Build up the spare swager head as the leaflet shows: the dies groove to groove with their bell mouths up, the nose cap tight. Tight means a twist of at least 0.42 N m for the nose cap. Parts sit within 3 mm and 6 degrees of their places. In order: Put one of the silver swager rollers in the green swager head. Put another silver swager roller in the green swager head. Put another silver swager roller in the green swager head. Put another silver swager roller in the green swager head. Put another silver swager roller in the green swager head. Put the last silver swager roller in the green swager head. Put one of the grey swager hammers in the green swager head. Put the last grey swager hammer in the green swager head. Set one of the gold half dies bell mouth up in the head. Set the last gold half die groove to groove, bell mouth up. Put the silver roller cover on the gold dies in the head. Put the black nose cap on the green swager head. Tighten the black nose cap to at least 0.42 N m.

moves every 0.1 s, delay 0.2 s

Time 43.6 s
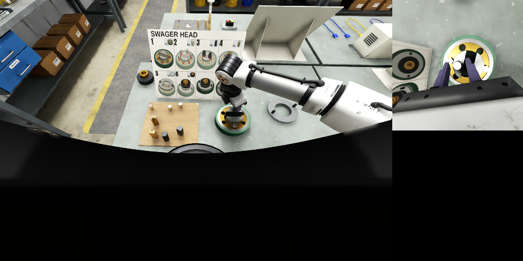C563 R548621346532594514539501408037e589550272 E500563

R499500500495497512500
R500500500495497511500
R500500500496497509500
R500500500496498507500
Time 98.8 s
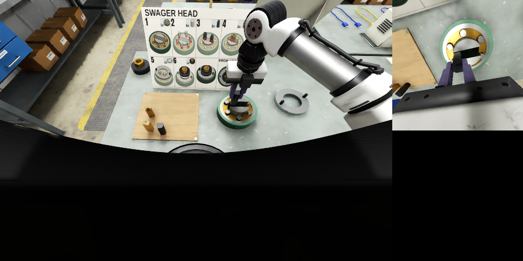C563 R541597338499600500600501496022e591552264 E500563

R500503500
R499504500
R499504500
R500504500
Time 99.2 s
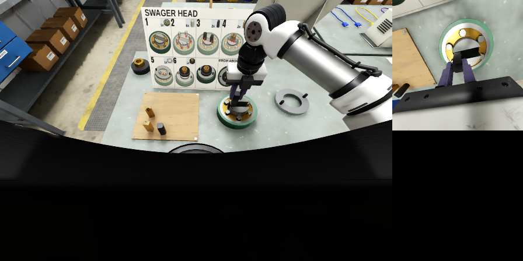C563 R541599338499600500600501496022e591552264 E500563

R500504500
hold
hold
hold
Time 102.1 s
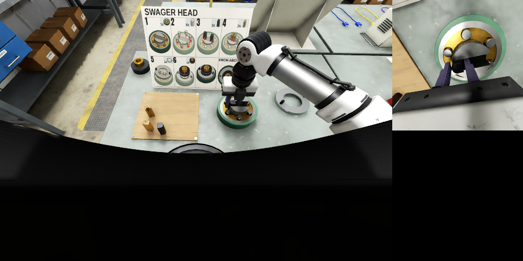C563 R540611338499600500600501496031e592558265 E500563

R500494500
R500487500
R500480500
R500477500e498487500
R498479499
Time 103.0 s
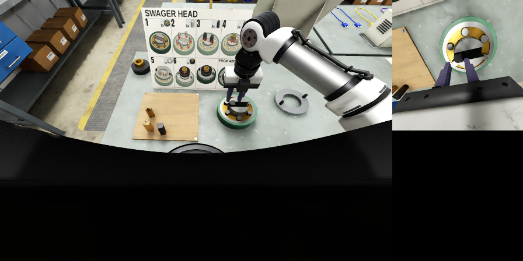C563 R539601338499600500600501496031e591553265 E500563

R475499490500497500500
R467499488500497500500e496492512
R461499487500496501500
R460500486500496500500e493490521
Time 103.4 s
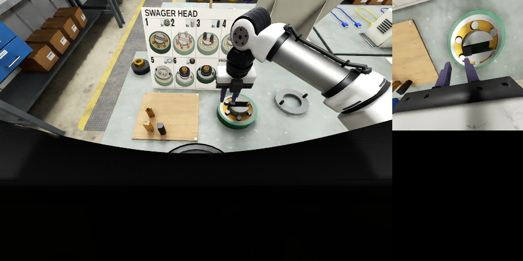C563 R531599335499600500600501499031e590551267 E500563

R460501485499496500500
R460501485499496500500e490487525
R460501486500496501500
R460500486500496501500e486487529
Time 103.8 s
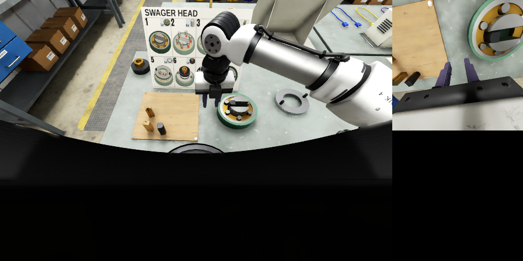C563 R514599329500600500600500505031e587547276 E500563

R459500486500496501500e484495537
R460500486500496500500e482502542
R460501486500496500500
R461500486500496501500e475503543
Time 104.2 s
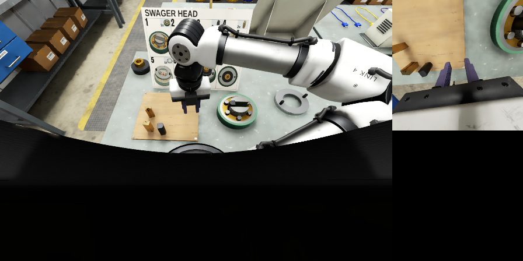C563 R497599322499600500599501511031e581542290 E500563

R463500486500496501500e473505541
R468500488499497501500
R474500490499498500500e476500528
R481501493500498500500e481506524
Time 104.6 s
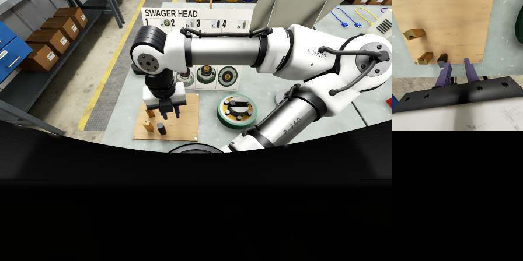C563 R480599316499600500599501517031e570542308 E500563

R487504495e487509518
R493508497
R496511499
R498512500
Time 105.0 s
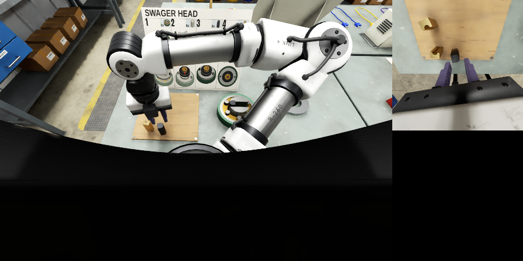C563 R471600313499600500598501519031e561544318 E500563

R500510501
hold
R500501500
hold
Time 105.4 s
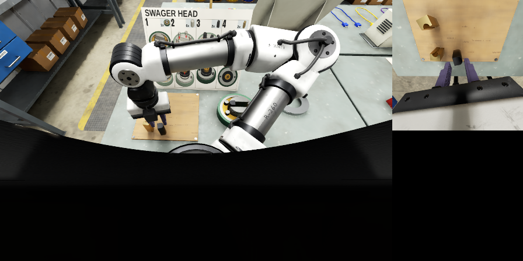C563 R470605313499600500598501519031e560546320 E500563

hold
hold
R500505500
R500510500500499500500
R500513500
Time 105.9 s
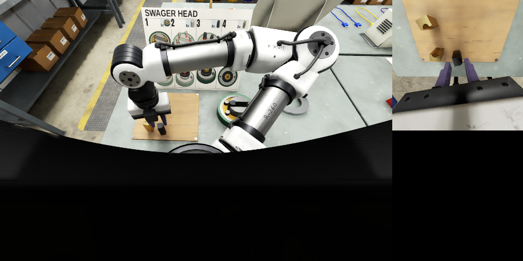C563 R470605313499600500598501519031e560546321 E500563

R500514500
R500512500
R500508500e500501500
R500504500
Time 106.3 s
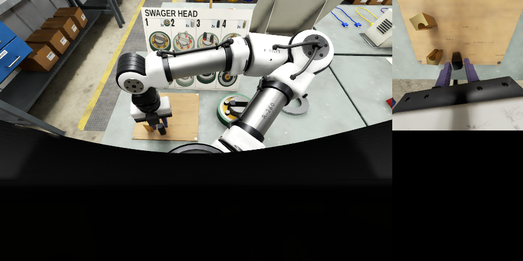C563 R470610313499600500598501520031e560549322 E500563

hold
hold
R500500500500500500492
hold
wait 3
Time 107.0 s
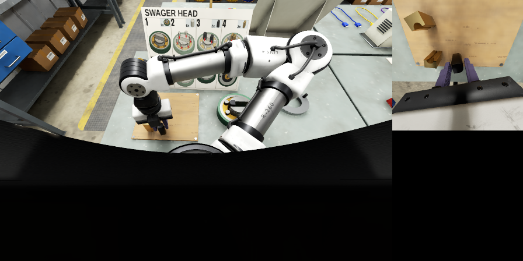C563 R470612313499600500598501520031e560549322 E500563

R500500500500500500492
hold
R500500500500500500492
hold
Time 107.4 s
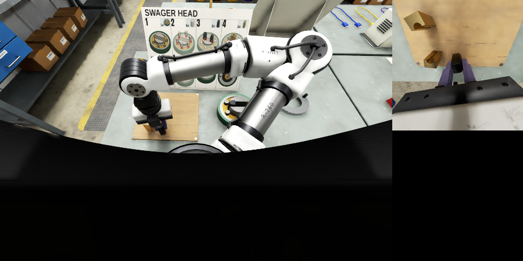C563 R470612313499600500598501520023e560549322 E500563

hold
R499494500
R499487500
R500479500
R500474500e501489495
R500475500
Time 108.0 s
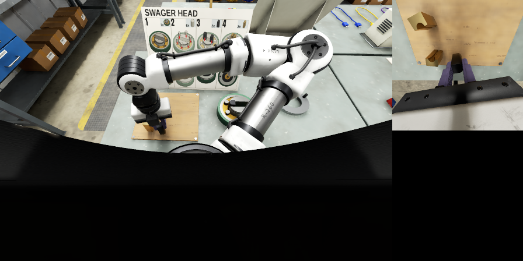C563 R470610313499600500598501520022e560548322 E500563

R502480501
R505487502
R509491503
R515495504500501500500e515503486
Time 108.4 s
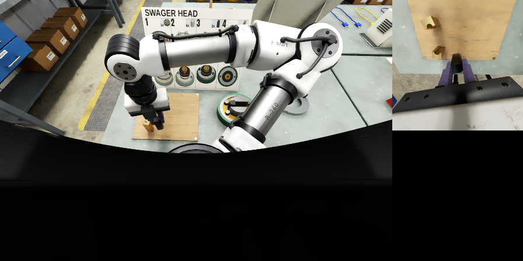C563 R470600313499600500598501520022e561545320 E500563

R522497506500502500500
R530497508500503500500
R535496510500503500500e530514470
R539497511500503500500
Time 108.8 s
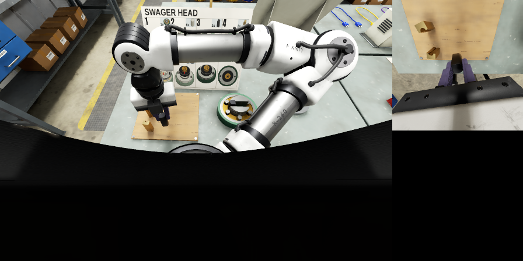C563 R477597315499600500598501519022e567546314 E500563

R541496512500503500500e528514463
R541497514500504499500e525501457
R540497515500504499500e520497457
R540497514500503500500e517499459
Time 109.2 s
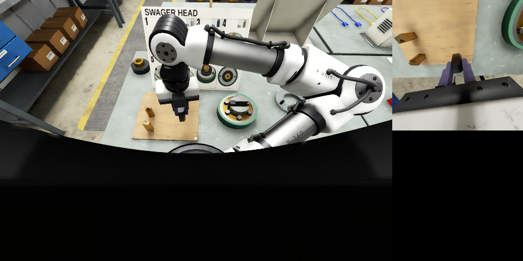C563 R493596319498600500599502514022e580554299 E500563

R540497512500503500500e514494458
R541497511501504499500e511497462
R541496510501504499500e509503468
R541496511500503500500e505495467
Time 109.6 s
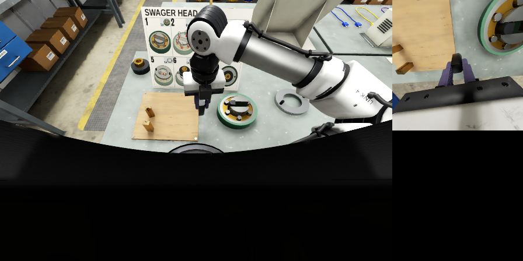C563 R511595325498600499600502509022e588552281 E500563

R540496512500503500500e503491470
R540496512500504500500
R540496511500504500500e503504483
R539496511500503499500
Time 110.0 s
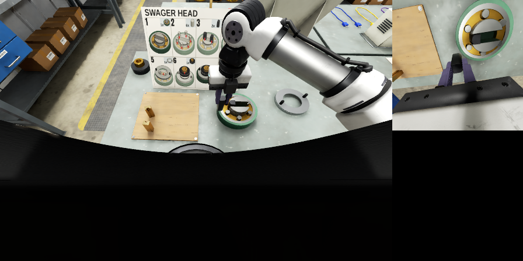C563 R528594330498600500600502504022e590552267 E500563

R537494510500503499500
R531496509e500501491
R525498508500502500500e498492491
R517500506e497488492
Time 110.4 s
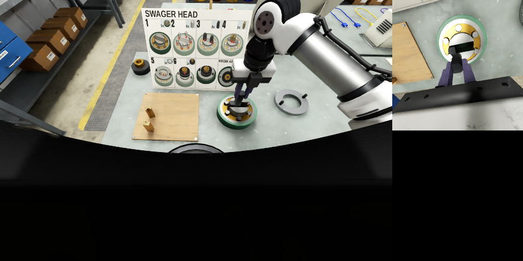C563 R545593335499600500600501498022e592555261 E500563

R511503504e498490494
R506508502
R503510501501501500500
R502510501
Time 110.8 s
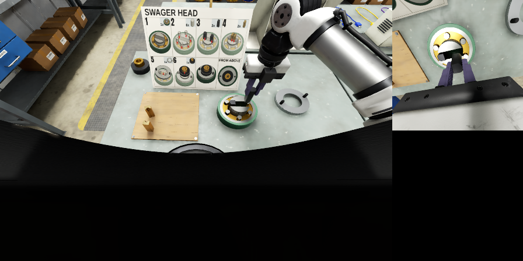C563 R554592338499600499600501497022e591550258 E500563

R501508500
R500504500
hold
hold
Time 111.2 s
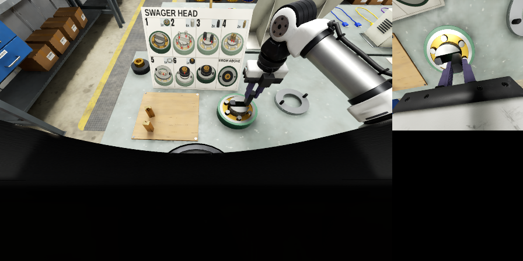C563 R555597338499600500600501496022e592553257 E500563

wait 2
R500500500
R499501500
R499503500
R500505500e500499500
R500505500
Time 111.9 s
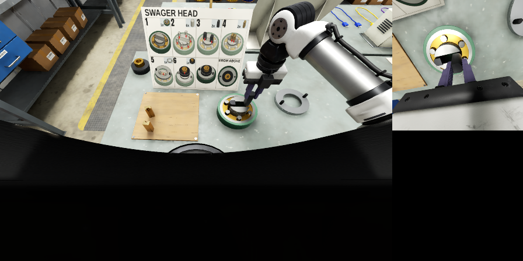C563 R554597338499600500600501496022e592553257 E500563

R500504499
R500503500
hold
hold
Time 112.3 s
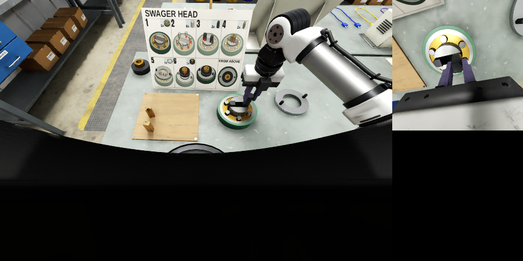C563 R554600338499600500600501496022e592554257 E500563

hold
R501502500
R501504500
R500507500
R499509500
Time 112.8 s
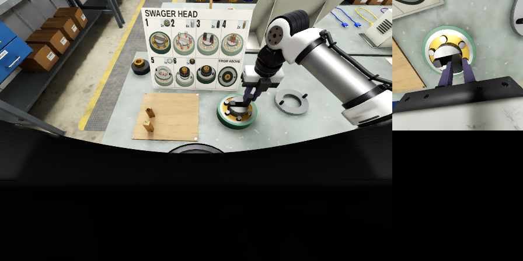C563 R555601338499600500600501496022e592555257 E500563

R499510500
R500509500
R500509500
R500509500e500502499
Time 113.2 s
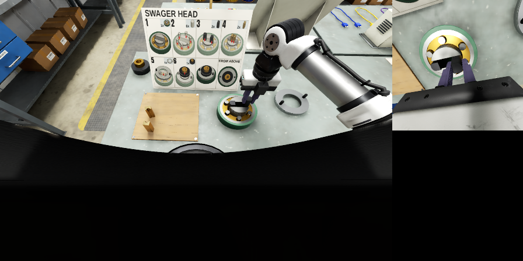C563 R554605338499600500600501496022e592557257 E500563

R501509500
R502508500
R502506500
R501504500
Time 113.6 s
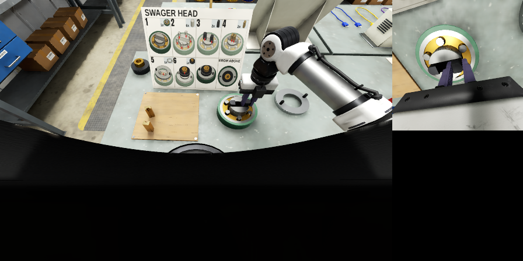C563 R555609338499600500600501496022e593558256 E500563

hold
hold
hold
hold
hold
